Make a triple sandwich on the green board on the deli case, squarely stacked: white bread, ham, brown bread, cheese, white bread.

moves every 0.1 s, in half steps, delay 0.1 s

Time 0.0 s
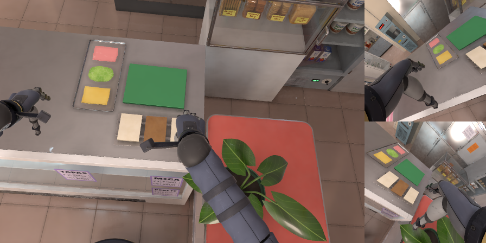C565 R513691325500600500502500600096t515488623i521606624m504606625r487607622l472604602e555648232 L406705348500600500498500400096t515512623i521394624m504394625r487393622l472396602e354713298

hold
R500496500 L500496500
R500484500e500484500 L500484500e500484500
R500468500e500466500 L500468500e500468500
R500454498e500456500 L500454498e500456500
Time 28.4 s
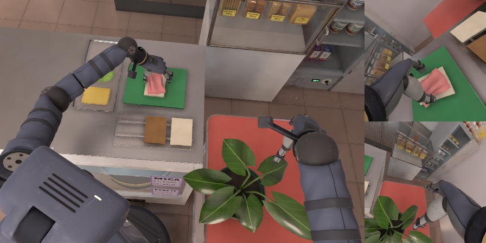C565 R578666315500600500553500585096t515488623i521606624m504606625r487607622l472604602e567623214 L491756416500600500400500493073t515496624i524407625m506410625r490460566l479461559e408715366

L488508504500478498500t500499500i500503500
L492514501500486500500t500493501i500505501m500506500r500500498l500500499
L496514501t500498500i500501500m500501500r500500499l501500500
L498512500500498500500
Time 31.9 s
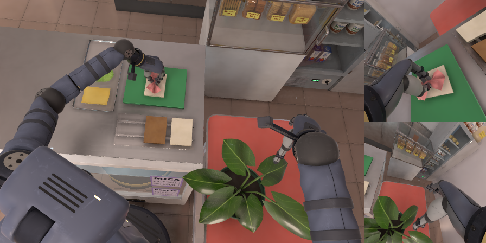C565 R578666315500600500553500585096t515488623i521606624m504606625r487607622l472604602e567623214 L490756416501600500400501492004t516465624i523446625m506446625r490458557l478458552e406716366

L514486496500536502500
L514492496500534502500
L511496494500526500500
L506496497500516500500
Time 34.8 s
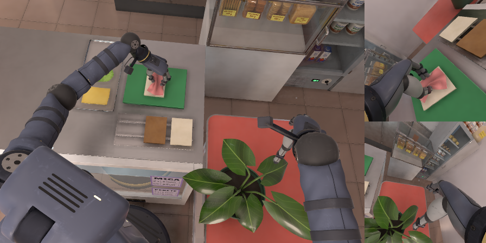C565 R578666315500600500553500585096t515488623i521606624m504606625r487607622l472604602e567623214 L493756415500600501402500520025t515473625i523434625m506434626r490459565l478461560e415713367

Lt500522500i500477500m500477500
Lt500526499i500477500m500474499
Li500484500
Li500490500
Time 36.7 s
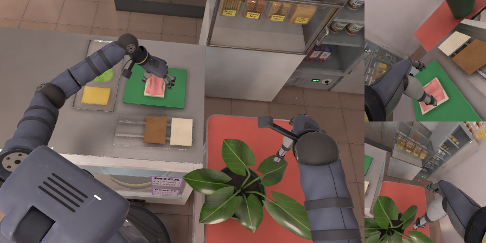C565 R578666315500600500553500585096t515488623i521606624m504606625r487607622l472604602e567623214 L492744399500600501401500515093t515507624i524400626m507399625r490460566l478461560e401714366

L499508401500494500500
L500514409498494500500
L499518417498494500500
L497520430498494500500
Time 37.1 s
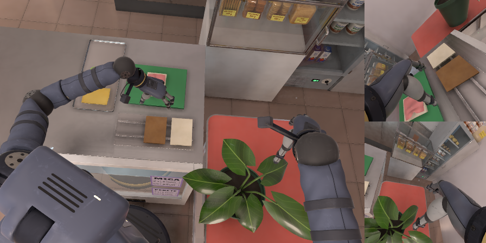C565 R578666315500600500553500585096t515488623i521606624m504606625r487607622l472604602e567623214 L492746378500600501400500510093t515507624i524400626m507399625r490460566l478461560e394719362

L498518438498496500500
L499516450500496500500
L499512462
L499510474
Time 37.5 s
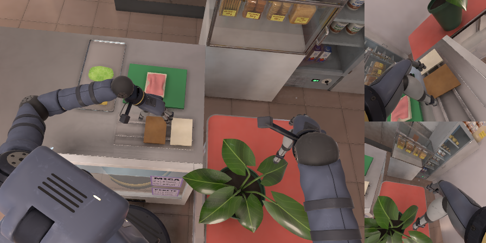C565 R578666315500600500553500585096t515488623i521606624m504606625r487607622l472604602e567623214 L491750365500600501400500506093t515507624i524400626m507399625r490460566l478461560e391722359

L498506486
L499504494
L500502498
hold
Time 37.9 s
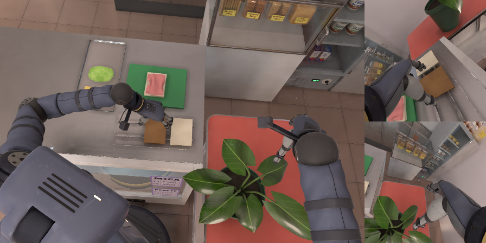C565 R578666315500600500553500585096t515488623i521606624m504606625r487607622l472604602e567623214 L491751362500600501400500506093t515507624i524400626m507399625r490460566l478461560e391722359

hold
L502510500
L502524502498500500500
L502538500
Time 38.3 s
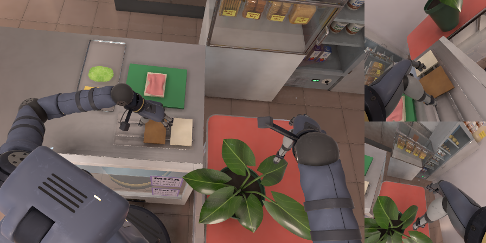C565 R578666315500600500553500585096t515488623i521606624m504606625r487607622l472604602e567623214 L491754362499600500400499506093t515507624i524400626m507399625r490460566l478461560e391723358

L502544500
L502540500500500498500
L500532500
L498522500
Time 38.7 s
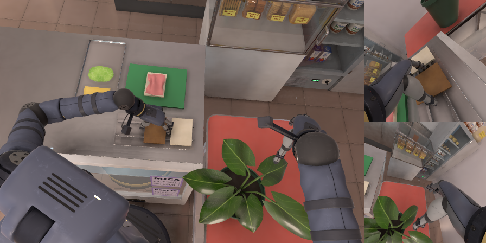C565 R578666315500600500553500585096t515488623i521606624m504606625r487607622l472604602e567623214 L492763362500600500400500506093t515507624i524400626m507399625r490460566l478461560e390726356

L500514498
L500506500
L500502500
hold
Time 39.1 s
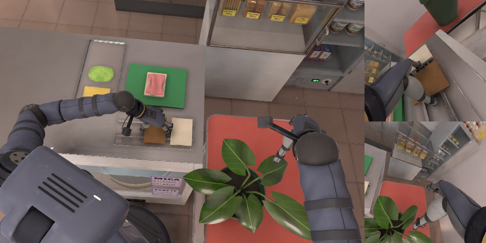C565 R578666315500600500553500585096t515488623i521606624m504606625r487607622l472604602e567623214 L492764362500600500400500506093t515507624i524400626m507399625r490460566l478461560e390727355

hold
Lt500491500i500508500m500509500
Lt500488500i500511500m500512500
Lt500489500i500510500m500512500
Lt500490499i500510499m500512500
Lt500489500i500511500m500511500
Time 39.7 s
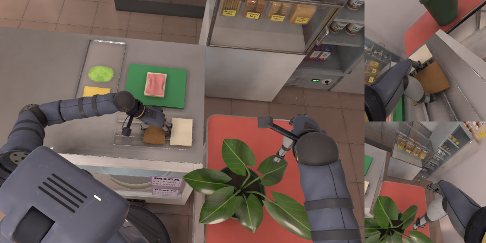C565 R578666315500600500553500585096t515488623i521606624m504606625r487607622l472604602e567623214 L492764362500600500400500506068t515495624i524412626m507412625r490460566l478461560e390727355

Lt500496500i500501500m500502500
Lt500494500i500501500m500502500r500500498l501500498
Lt500495500i500501500m500502500r500500497
Li500503500l501500497
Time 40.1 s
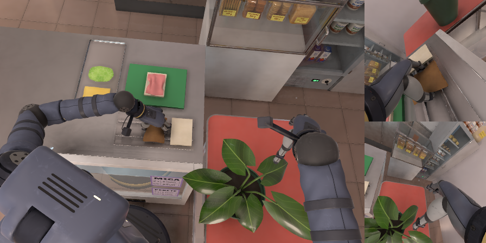C565 R578666315500600500553500585096t515488623i521606624m504606625r487607622l472604602e567623214 L492764362500600500400500506057t515488624i524416625m507417625r490460564l479461558e390727355

L500498500r500500497
L500492500i500501500m500502500r500499498l500499498
L500480502t500499500r500499499l500499499
L498468500i500501500r500500501l500500501
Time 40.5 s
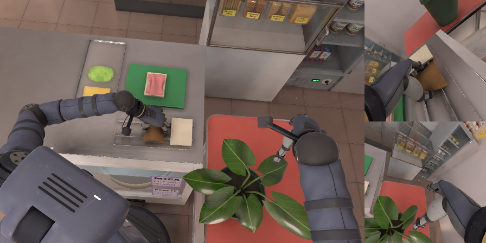C565 R578666315500600500553500585096t515488623i521606624m504606625r487607622l472604602e567623214 L492762362500600500400500506052t515486624i524418626m507420625r490459562l479460556e390726356

L500456500
L500444502
L500436512498502500500i500501500m500501500r500500501
L499436534
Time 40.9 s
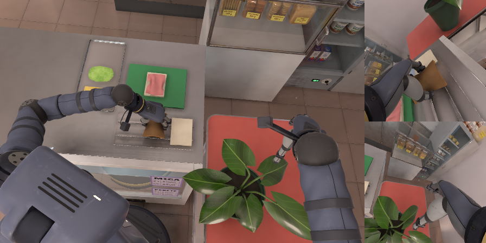C565 R578666315500600500553500585096t515488623i521606624m504606625r487607622l472604602e567623214 L492751363500600499400500507051t515486624i523418626m507420625r490460563l479461557e391722359

L496448561
L495474585500502500500t500499500l500500501
L497494599i500501500
L498502605
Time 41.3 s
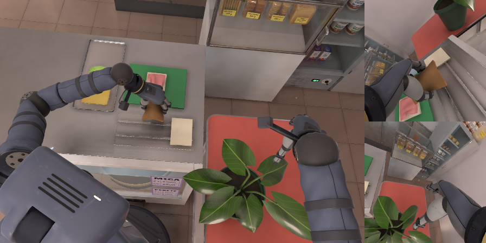C565 R578666315500600500553500585096t515488623i521606624m504606625r487607622l472604602e567623214 L491744381500600499400500508051t515485624i523419626m507420625r490460564l478461558e395717363

L497504601m500501500
L499506595502502500500
L499508585t500499500
L498510575
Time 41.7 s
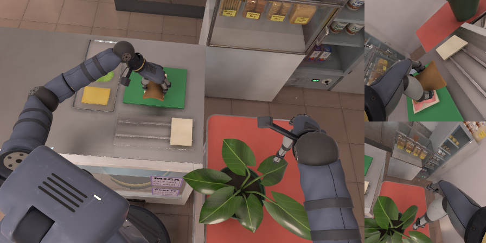C565 R578666315500600500553500585096t515488623i521606624m504606625r487607622l472604602e567623214 L491745402500600499400500509050t515485624i523420626m506421625r490460564l478461558e402714366

L498510563
L499508551
L499506536
L501502524r500500501
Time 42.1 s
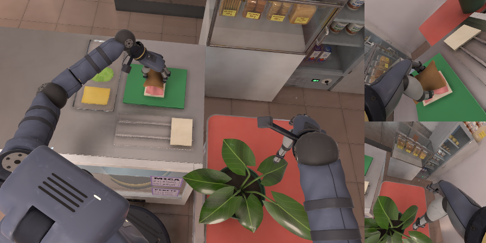C565 R578666315500600500553500585096t515488623i521606624m504606625r487607622l472604602e567623214 L490747414500600499400500509049t515485624i523420626m506421625r490460564l478461558e409711368

L500502514
L501500506
hold
hold
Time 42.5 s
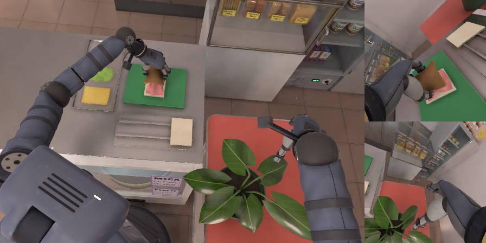C565 R578666315500600500553500585096t515488623i521606624m504606625r487607622l472604602e567623214 L490747416500600499400500509049t515485624i523420626m506421625r490460565l478461558e410711368

L498512500500502502500
L498526502l501500501
L498532502502502500500
L498532502
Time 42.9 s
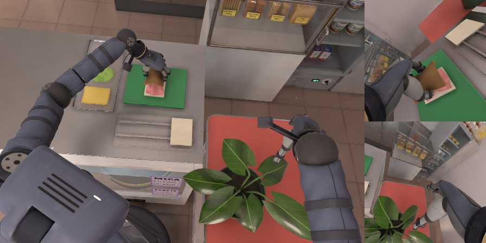C565 R578666315500600500553500585096t515488623i521606624m504606625r487607622l472604602e567623214 L490752416500600500401500510049t515485624i523420626m506421625r490460565l479461559e411712368

L498526500
L500516500
L500506500
hold
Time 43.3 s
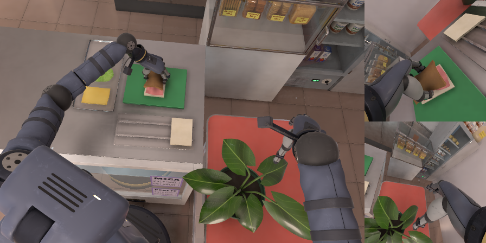C565 R578666315500600500553500585096t515488623i521606624m504606625r487607622l472604602e567623214 L490756416500600500401500510049t515485624i523420626m506421625r490460565l479461559e411714367

hold
hold
Lt500502500i500499500m500498500
L500500500t500510501i500491501m500490501r500500501
Lt500519500i500484500m500482500
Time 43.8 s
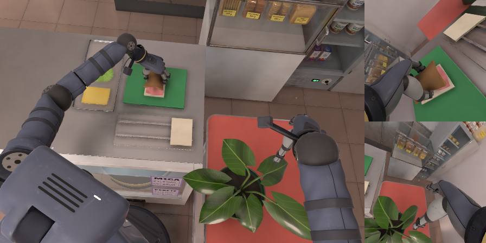C565 R578666315500600500553500585096t515488623i521606624m504606625r487607622l472604602e567623214 L490756416500600500401500510051t515485624i523419626m507420625r490460565l479461559e411714367

Lt500520500i500483500m500481500
Li500488499
hold
hold
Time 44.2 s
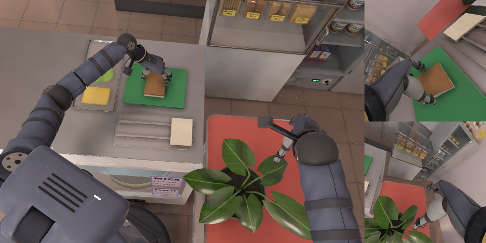C565 R578666315500600500553500585096t515488623i521606624m504606625r487607622l472604602e567623214 L490756416500600500401500510092t515507625i524400626m507400626r490460566l479461559e411714367

hold
hold
hold
L500490500i500501500
L498478500500498500500r500500499
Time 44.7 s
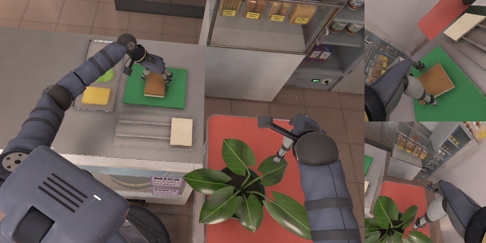C565 R578666315500600500553500585096t515488623i521606624m504606625r487607622l472604602e567623214 L490755416500600500401500510093t515507625i524400625m507400625r490460566l479461559e411714367

L494462501500494500500r499500500
L490452497500488500500t500499500m500501500r500500499
L479454495500478500500l500500499e458488504
L466466490500470500500e441492498
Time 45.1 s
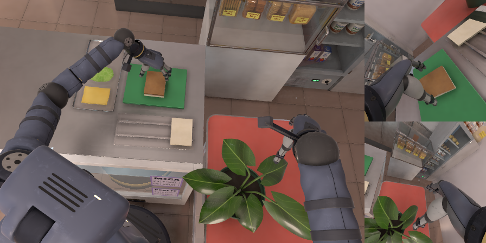C565 R579666315500600500553500585096t515488623i521606624m504606625r487607622l472604602e567623214 L488746416500600501400500500091t515506625i524400625m507400625r490460565l479461559e405711368

L456482488500466500500r500500501l500500501
L452492486500464500500t500499500i500501500r500500501l500500501
L452498486500464500500
L452500488500464498500
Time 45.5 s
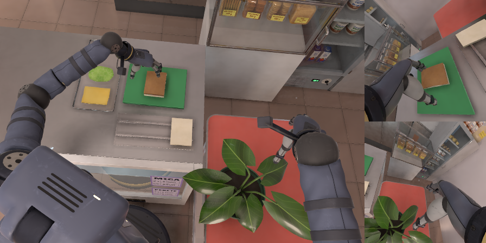C565 R578666315500600500553500585096t515488623i521606624m504606625r487607622l472604602e567623214 L477743413499600501404500473090t515505625i523401626m507400625r490460566l479461559e390711365

L450502490500464498500
L450500490498464500500t500501500i500499500
L450502489498464500500
L450502489500464500500
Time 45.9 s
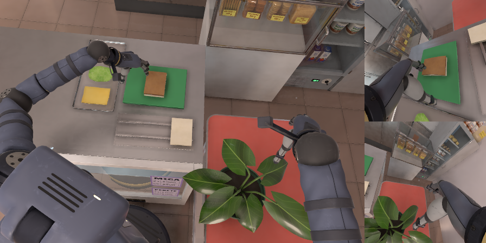C565 R578666315500600500553500585096t515488623i521606624m504606625r487607622l472604602e567623214 L466744411500600501415500447091t515506625i524400625m507400625r490460566l479461559e378711360

L450502489500464500500
L452502486500464500500
L452502488500464500500
L450504489500464500500
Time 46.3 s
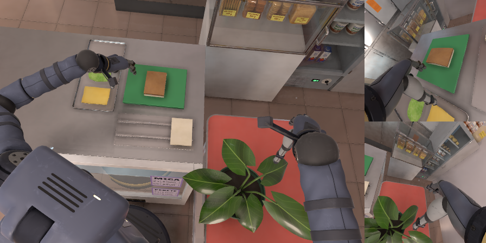C565 R578666315500600500553500585096t515488623i521606624m504606625r487607622l472604602e567623214 L456744408500600501433501426091t515506625i524400625m507400625r490460566l479461559e367708355

L452506488500464500500
L454508488500464500500
L452510486498464502500
L452512486498464502500
